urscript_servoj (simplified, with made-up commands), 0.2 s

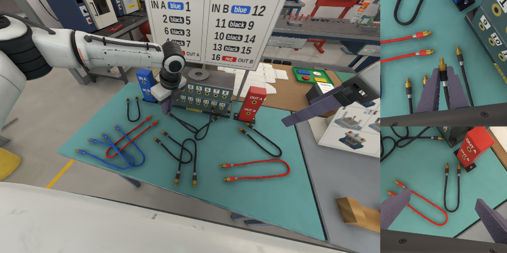R joints 101 67 -77 115 101 -89 9, 446 -253 1106, 26 23 -94, 67 -75 0, 128. L joints 101 28 -108 91 85 -85 122, 530 189 952, 15 25 -96, 86 -50 0, 15. Torso joints 395. Base. Head 10 52. Camera 144 13 1357, 61 11 -79, 17 -98 0
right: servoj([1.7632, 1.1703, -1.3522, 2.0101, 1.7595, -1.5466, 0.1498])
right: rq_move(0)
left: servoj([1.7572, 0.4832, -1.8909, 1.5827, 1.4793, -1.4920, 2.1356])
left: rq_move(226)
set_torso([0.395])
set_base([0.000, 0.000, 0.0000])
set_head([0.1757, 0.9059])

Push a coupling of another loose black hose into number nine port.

right: servoj([1.7639, 1.1707, -1.3518, 2.0103, 1.7599, -1.5475, 0.1499])
left: servoj([1.7866, 0.5155, -1.9034, 1.6429, 1.4693, -1.4547, 2.0087])
left: rq_move(255)
set_head([0.1751, 0.9046])
